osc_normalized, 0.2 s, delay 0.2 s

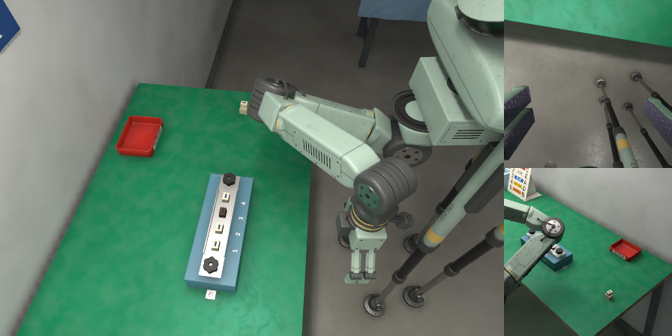R 409 284 159, 0 0 -100, 0 -100 0, 120. Base. Camera 605 572 857, 1 -58 -81, -100 1 -2

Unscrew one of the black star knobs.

[0.000, 0.000, 0.000, 0.000, 0.000, 0.000, -1.00, 0.175, -0.060, 0.000]
